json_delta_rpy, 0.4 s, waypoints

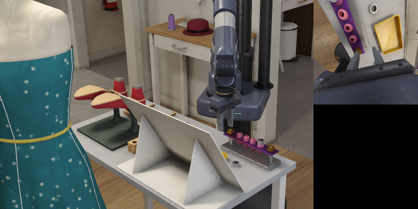R 501 112 900, 0 1 -100, 87 -50 0, 40. Camera 2017 480 1663, -85 -35 -40, -36 93 -6

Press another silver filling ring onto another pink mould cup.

{"arm": {"position": {"x": -29.7, "y": -88.7, "z": -13.2}, "rotation": {"roll": -0.3, "pitch": 0.1, "yaw": 0.0}}}
